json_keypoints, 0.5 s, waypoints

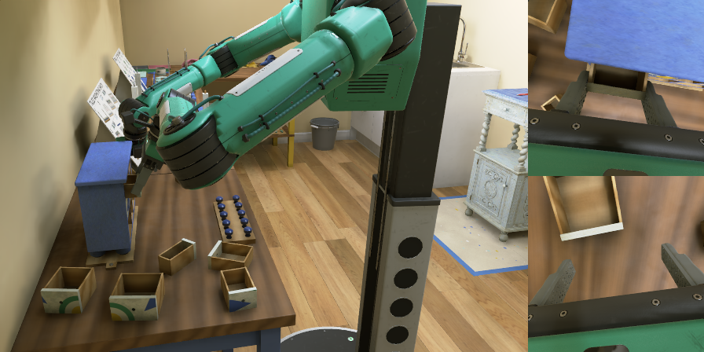R 642 -294 73, 10 -23 -97, -91 -41 0, 107. L 567 63 181, 50 7 -87, 14 -99 0, 62. Base. Camera 343 1092 625, -7 -92 -39, -100 7 1
{"right": {"points": [629.4, -265.6, 188.9, 699.9, -267.5, 72.8, 583.9, -319.7, 72.9]}, "left": {"points": [507.4, 54.1, 284.8, 572.7, 22.3, 180.8, 561.0, 103.5, 181.0]}, "base": [0.0, 0.0, 0.000]}

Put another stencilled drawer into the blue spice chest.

{"right": {"points": [629.4, -265.7, 188.9, 699.8, -267.6, 72.8, 583.9, -319.7, 72.9]}, "left": {"points": [515.4, 55.1, 284.5, 580.1, 28.5, 180.7, 569.9, 99.4, 180.8]}}
